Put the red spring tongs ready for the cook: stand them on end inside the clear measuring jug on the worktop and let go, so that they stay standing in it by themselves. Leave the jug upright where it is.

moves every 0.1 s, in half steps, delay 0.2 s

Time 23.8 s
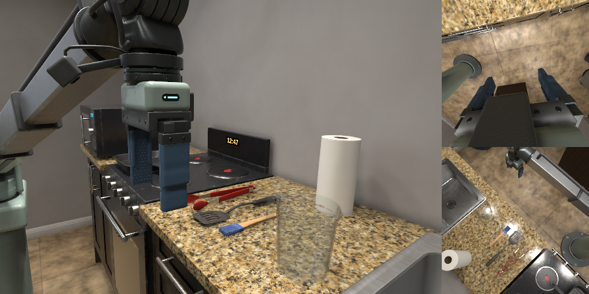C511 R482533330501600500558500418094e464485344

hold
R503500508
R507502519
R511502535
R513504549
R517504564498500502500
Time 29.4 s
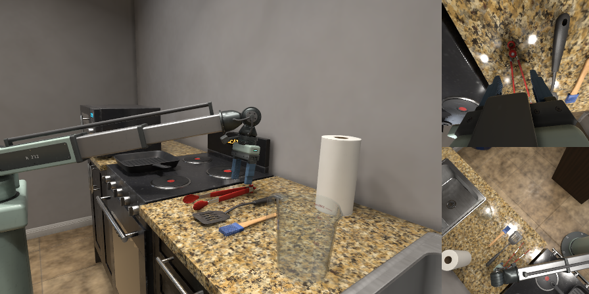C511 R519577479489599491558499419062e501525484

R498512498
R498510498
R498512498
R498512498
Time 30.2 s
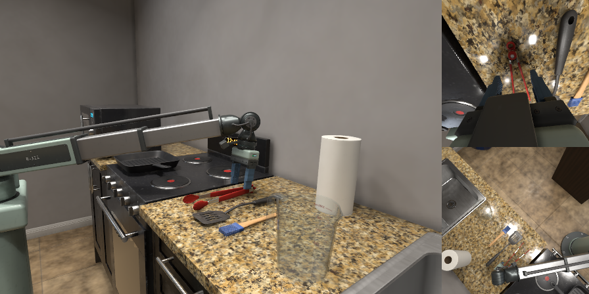C511 R519582479489599491558499419062e501530483

R500510498
R498512498
R498512498
R498512498
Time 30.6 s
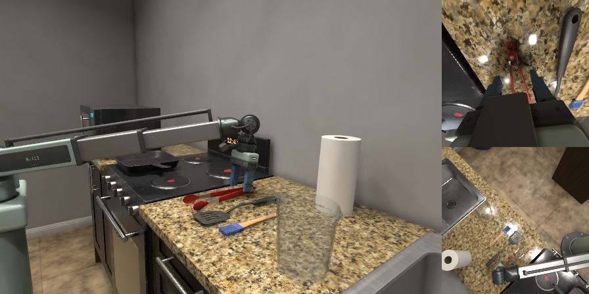C511 R518584478489599491558499419062e500532483

R500512498
R498512498502502500500
R498512498
R498510498
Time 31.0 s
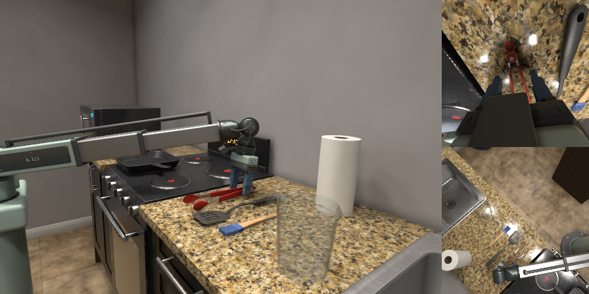C511 R518587478489599491558499419062e500534483

hold
R500500500
hold
R500500500500500500460
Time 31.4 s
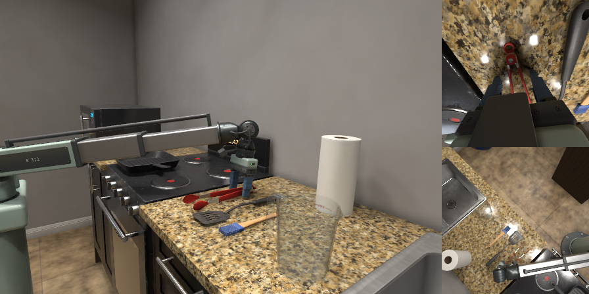C511 R518588478489599492558500418062e499535482

R500500500500500500460
R500500500500500500460
R500500500500500500460
R500500500500500500460
R500500500500500500460
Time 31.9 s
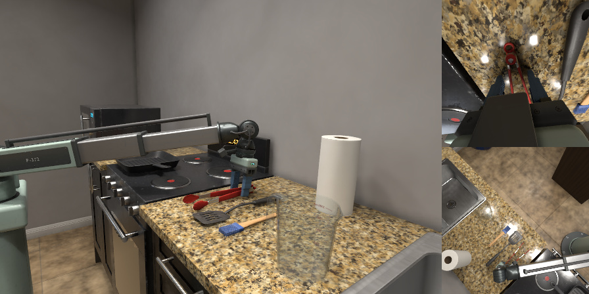C511 R518588478489599492558500418047e499535482

R500500500500500500467
hold
hold
hold
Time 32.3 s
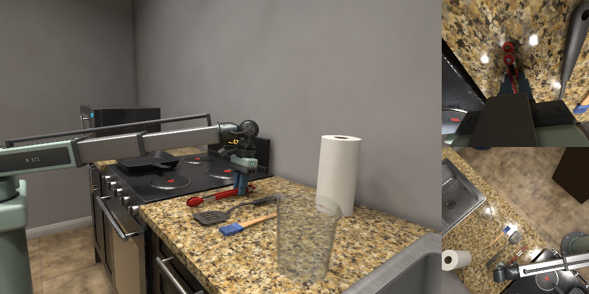C511 R518588478489599492558500418014e499535482

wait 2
R500488500
R502474502502500498500
R502456500503500495500
R504440499505500493500
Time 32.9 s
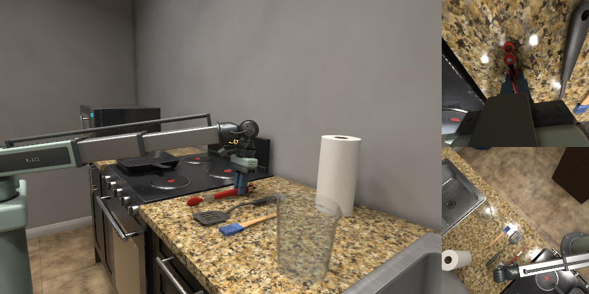C511 R518588478490599492558500418013e499535482

R504424497507500491500
R505416495508502489500
R511412490510502482500
R516414487513504480500
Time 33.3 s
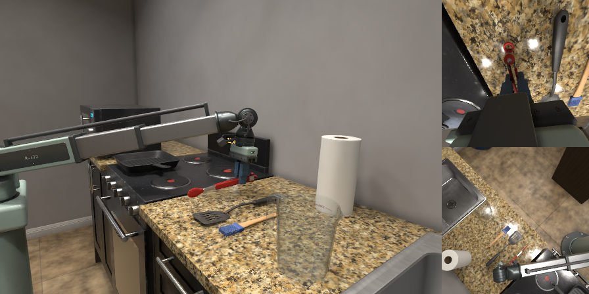C511 R518576478495600496558500418013e498524480

R519414477515504478500
R523412464515504478500
R526414460513504478500
R530412453513506478500
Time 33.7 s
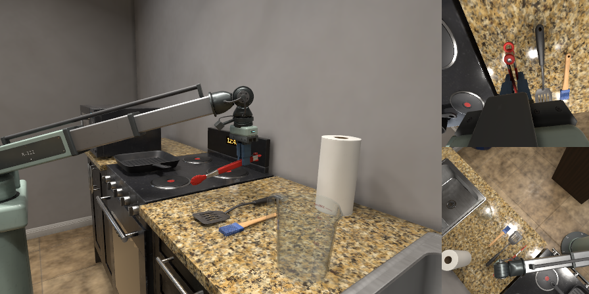C511 R521558475508600505555500417013e493508473

R527418450513506478500
R528420441515504478500
R529422439515504478500
R529426439513504480500
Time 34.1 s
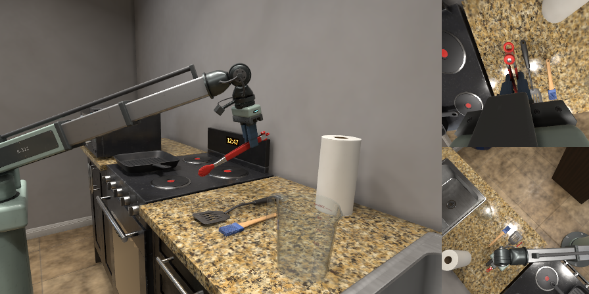C511 R527541466524596514552499415013e490494460

R528430441513504480500
R528434441513506478500
R526436440511506478500
R525440438509506478500
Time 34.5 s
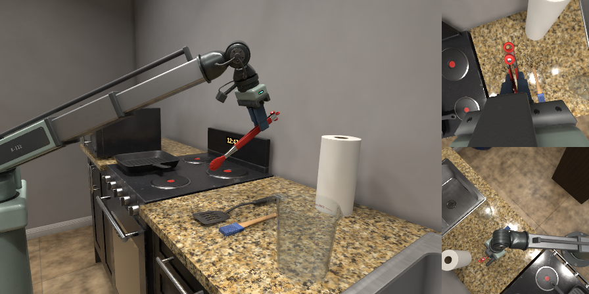C511 R533525453539589523550500413013e488484444

R526438431509506480500
R528436431511506480500
R531436423511506480500
R531444423509504478500
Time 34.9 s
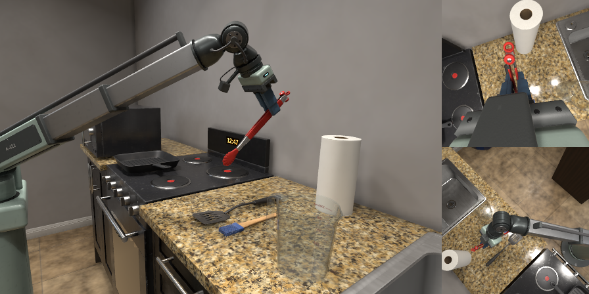C511 R538513440553580527546500411013e486477430

R529450421509504478500
R529454419511506478500
R530464417511506480500
R532476414509506480500
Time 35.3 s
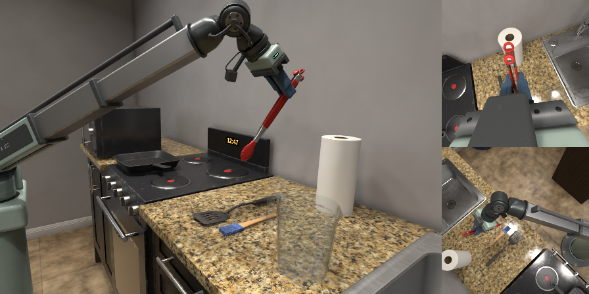C511 R545501424565569531543499410013e486471414

R532488412507506481500
R532494412508506483500
R533498410508506485500
R536498414506504485500
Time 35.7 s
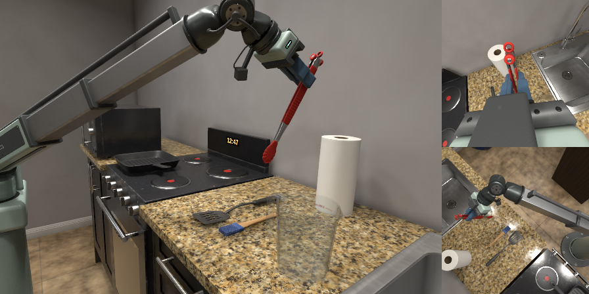C511 R551495407576557533539500408013e487472397

R533500422504504487500
R531500435504504487500
R523500452503504492500
R515502467503502493500
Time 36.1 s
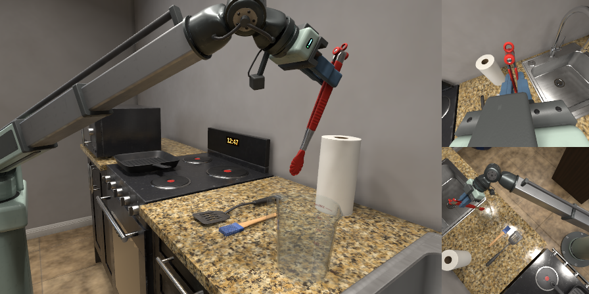C511 R558495389582547532537500407013e491477381

R506498487
hold
hold
R500500500
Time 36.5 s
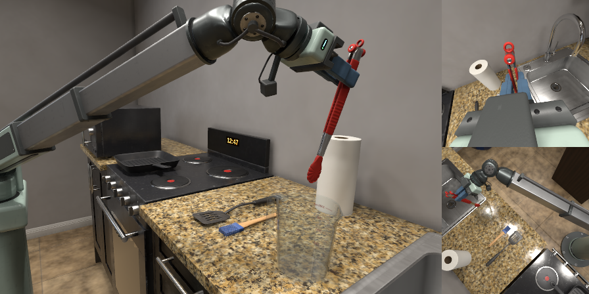C511 R562495382585542532535501406013e493480374

R500502500
R500508500
R498514500
R496524503
R496534501500502500500
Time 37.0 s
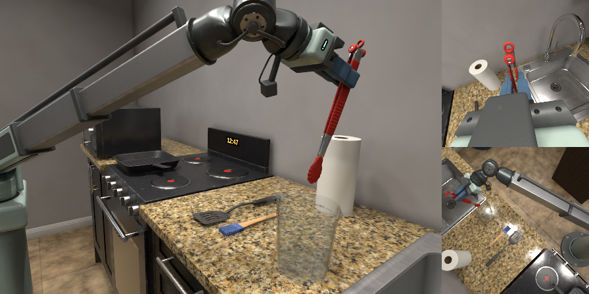C511 R562496382585542532535501406013e493480374

R498546500
R498552498
R500556498
R500554498
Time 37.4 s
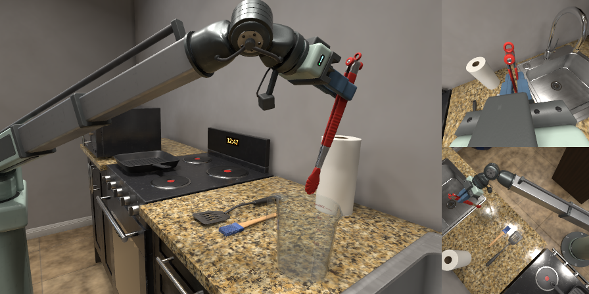C511 R561502382585542531534500406013e492486375

R498554500
R498554500
R498554498
R500552498
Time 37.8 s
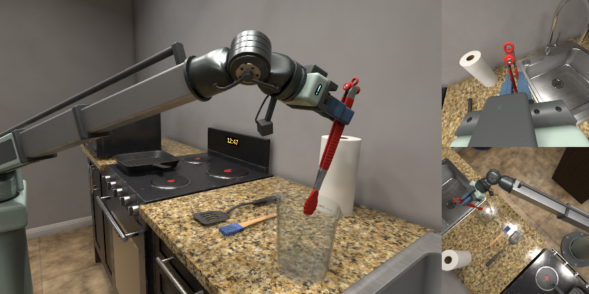C511 R561514382585542531534501406013e491497375

R500554500
R500552502
R496546501
R496540501
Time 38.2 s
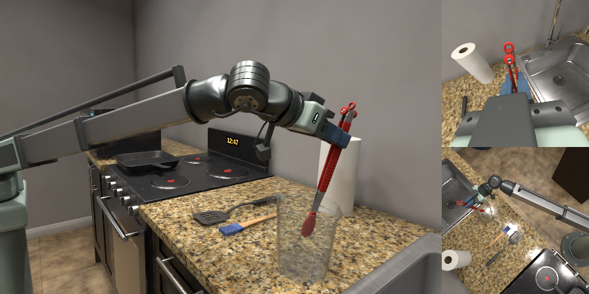C511 R561525382585542531534501406013e491507375

R496528501
R498520500
hold
hold
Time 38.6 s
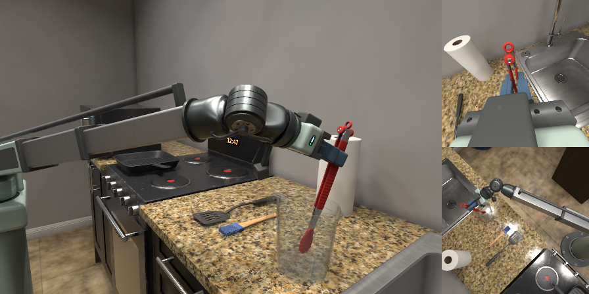C511 R561533382585542531534501406013e490515375

hold
hold
R498500498
hold
R500502498
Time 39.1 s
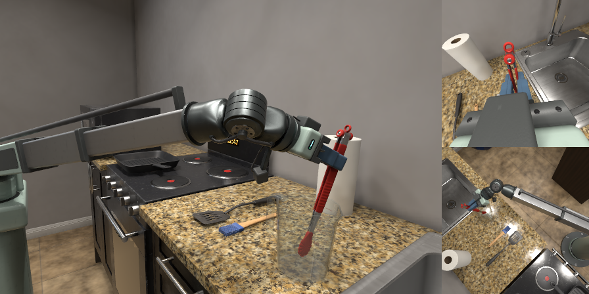C511 R560535382585542531534501406013e490516375

R500504500
R500506500
R498506500
R498506498500500498500
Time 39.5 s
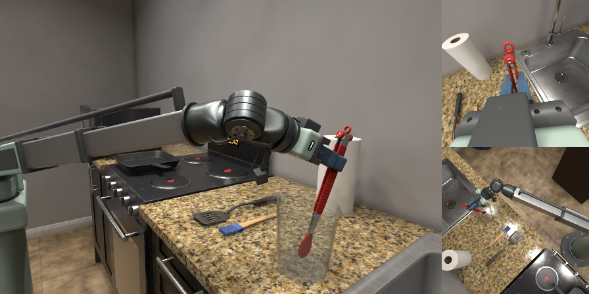C511 R560535382585542531534501406013e490516375

R498504498
R498504498
R498504500
R500506498
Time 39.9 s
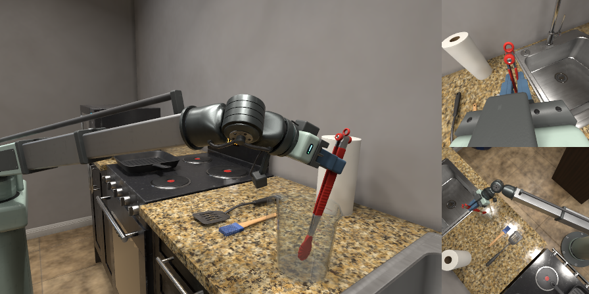C511 R560536381586541531534500406013e489518375

R500506498
R500506498
R500504500
R500504500
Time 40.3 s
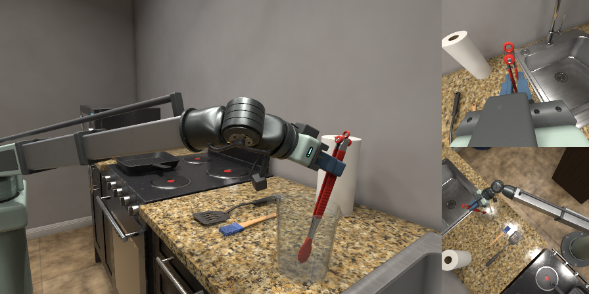C511 R560538381586541531534500406013e489519375

R498504502
R500504500
R500504500
R500500500
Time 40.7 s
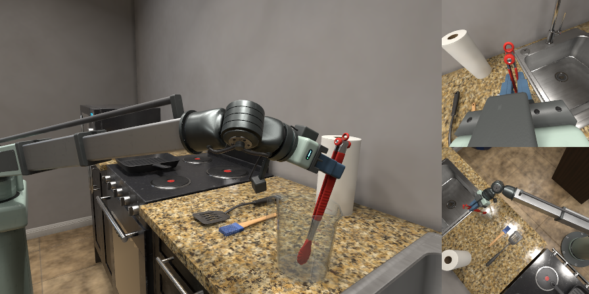C511 R560539381586541531534500406013e489520375

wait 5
R500500500500500500514
R502500500500500500505
hold
hold
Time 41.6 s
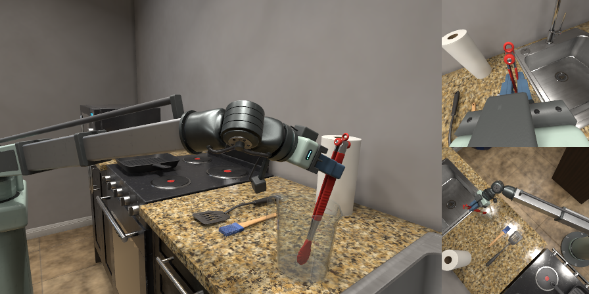C511 R560539381586541531534500406013e489520375

hold
hold
R500500500500500500505
hold
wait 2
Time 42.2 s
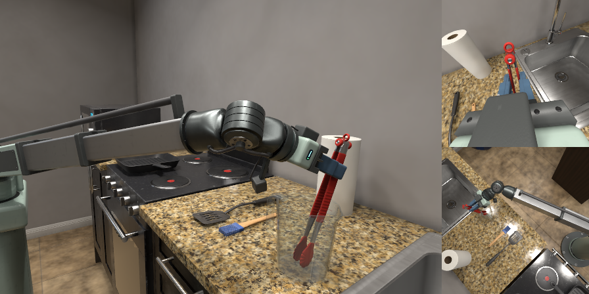C511 R560539381586541531534500406020e489520375

hold
hold
R500500500500500500506
hold
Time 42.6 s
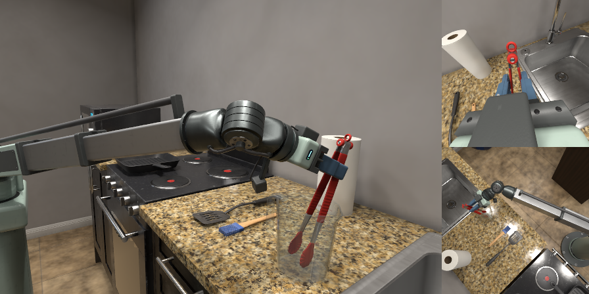C511 R560539381586541531534500406025e489520375

R500500500500500500538
hold
hold
hold
